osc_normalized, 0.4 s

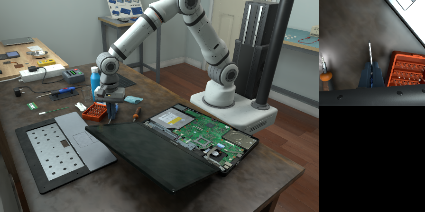R 608 -79 16, 1 0 -100, 78 -63 1, 3. Base. Camera 945 730 546, -51 -71 -49, -82 57 2

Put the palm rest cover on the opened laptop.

[-0.089, 0.104, 0.011, -0.007, 0.007, -0.145, 1.00, 0.000, 0.000, 0.000]
